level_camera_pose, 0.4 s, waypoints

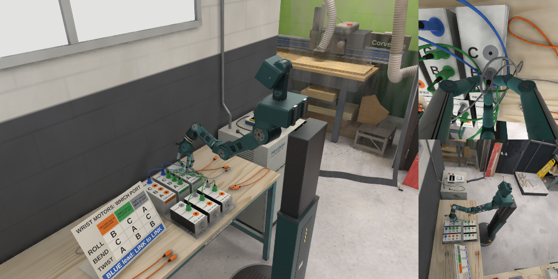R -165 1088 1664, -3 99 -13, 95 7 32, 26, tips 0 -21 153, 19 11 152, -18 11 153. Base. Camera 1252, -1 48 88, 100 2 0
R459772666497599487595507532026t500500500i500500500m500500500 B500500500

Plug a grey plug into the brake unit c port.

R459777666497599487595507532026i499500500
